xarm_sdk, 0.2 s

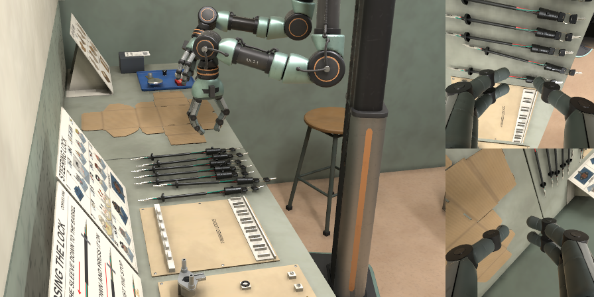R 497 -115 195, 31 57 -76, 9 78 62, 23, tips 0 -23 146, 12 17 147, -12 17 147. L 371 290 180, 0 0 -100, -92 -40 0, 31, tips 0 27 146, 12 -21 147, -12 -21 147. Base. Camera 212 1824 804, 7 -91 -41, -100 -8 1
right.set_servo_cartesian([496.9, -114.8, 194.6, 141.1, 11.1, 164.9])
right.set_gripper_position(152)
right.move_thumb(0.0, -22.6, 146.0)
right.move_index(11.5, 17.1, 147.0)
right.move_middle(-11.5, 17.1, 147.0)
left.set_servo_cartesian([370.5, 290.3, 180.4, -179.8, 0.1, -66.6])
left.set_gripper_position(206)
left.move_thumb(0.0, 26.5, 145.7)
left.move_index(11.5, -21.2, 146.6)
left.move_middle(-11.5, -21.2, 146.6)
base.move(0.0, 0.0, 0.0)

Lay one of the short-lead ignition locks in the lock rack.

right.set_servo_cartesian([496.7, -96.3, 191.5, 134.5, 11.3, 162.6])
right.set_gripper_position(63)
right.move_thumb(0.0, -13.6, 142.0)
right.move_index(11.5, 8.1, 144.0)
right.move_middle(-11.5, 8.1, 144.0)
left.set_servo_cartesian([355.9, 301.0, 169.6, -179.9, 0.1, -76.6])
left.set_gripper_position(151)
left.move_thumb(0.0, 19.5, 143.7)
left.move_index(11.5, -17.1, 145.6)
left.move_middle(-11.5, -17.1, 145.6)
